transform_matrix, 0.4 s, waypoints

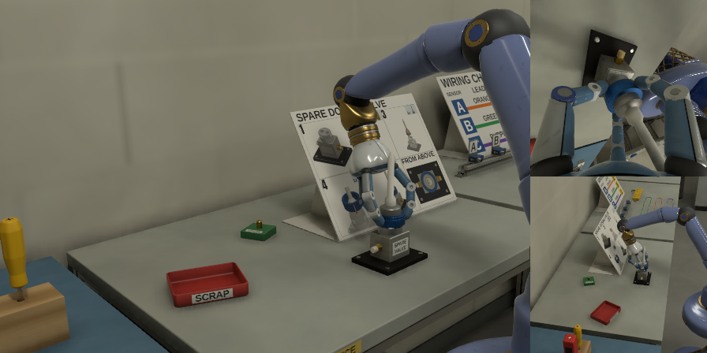R 390 -262 86, -37 22 -90, -78 46 43, 47, tips 0 -25 145, 31 16 146, -31 16 146. Camera 57 733 443, 50 -83 -25, -86 -51 -4
matrix: -0.510 -0.776 -0.370 0.390 -0.860 0.459 0.222 -0.262 -0.002 0.432 -0.902 0.086; gripper: 0.047; thumb: 0.000 -0.025 0.145; index: 0.031 0.016 0.146; middle: -0.031 0.016 0.146

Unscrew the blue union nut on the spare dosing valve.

matrix: -0.669 -0.673 -0.317 0.390 -0.743 0.604 0.286 -0.265 -0.001 0.427 -0.904 0.089; gripper: 0.052; thumb: 0.000 -0.029 0.145; index: 0.032 0.017 0.146; middle: -0.033 0.017 0.146
